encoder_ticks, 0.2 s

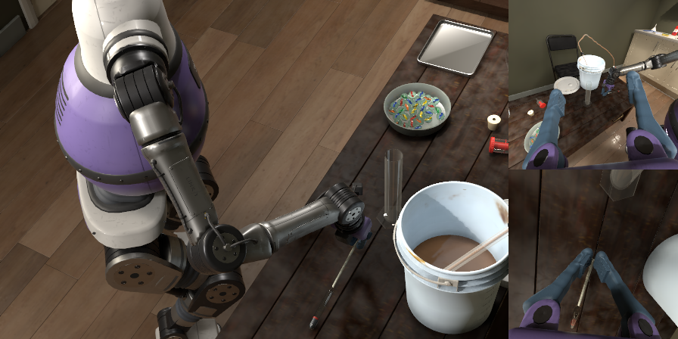R joints 10 47 -33 89 -127 61 -23, 438 -360 71, 19 17 -97, 68 -73 0, 4. L joints 39 39 -30 111 -75 54 -19, 487 78 511, 18 -97 -18, -91 -23 35, 100. Torso joints 155. Camera 88 -1483 1710, 8 65 -75, 96 -25 -11
2167,2588,1671,3062,601,2747,1781,4,2493,2487,1709,3307,1196,2664,1827,100,155

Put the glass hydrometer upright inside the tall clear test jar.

2077,2666,1740,3142,697,2646,1746,0,2493,2487,1709,3308,1195,2664,1827,100,155
